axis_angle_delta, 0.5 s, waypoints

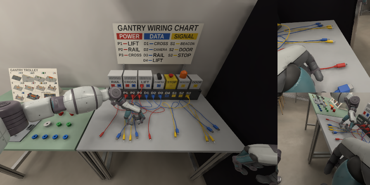R 304 -409 145, -23 13 -96, 50 87 0, 12, tips 24 36 133, 26 81 136, 8 54 93. L 595 23 38, -46 -9 -88, -18 98 0, 14, tips 24 -34 133, 26 -83 135, 9 -54 93. Base. Head 0 37. Camera 204 0 605, 80 0 -60, 0 -100 0

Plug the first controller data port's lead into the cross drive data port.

right position: 0.0 0.0 0.0; gripper: 1.1; thumb: 0.0 -0.1 0.0; index: 0.0 -0.1 0.0; middle: 0.0 0.0 0.0
left position: -4.8 -0.8 -1.9; rotation: 0.30 0.01 0.96 2.0; gripper: 1.4; thumb: 0.0 0.0 0.0; index: 0.0 0.0 0.0; middle: 0.0 0.0 0.0
base: 0.0 0.0 0.0
head: -0.2 0.0
